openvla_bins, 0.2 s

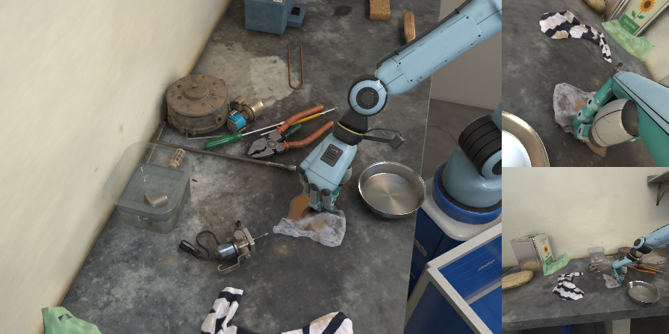R 168 82 1174, 1 64 77, -66 58 -48, 0, tips 18 46 149, 28 57 149, 8 59 150, -12 49 72, -25 48 65. Camera 1826, -1 -64 -77

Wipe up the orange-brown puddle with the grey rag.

125 124 131 128 128 128 0 128 128 128 128 128 128 128 128 128 128 128 128 128 128 128
